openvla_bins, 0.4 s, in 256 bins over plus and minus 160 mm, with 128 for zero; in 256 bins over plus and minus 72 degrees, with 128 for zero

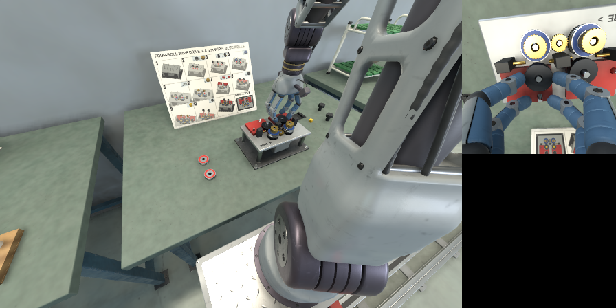R 181 -146 570, 1 67 74, -94 26 -23, 35, tips 18 -25 147, 18 26 147, -18 20 145, -18 -19 145. Base. Head -24 48. Camera 443, 0 -67 -74

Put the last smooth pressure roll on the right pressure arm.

127 132 132 128 125 125 40 128 128 128 128 127 128 128 127 128 128 129 128 128 128 128 128 128
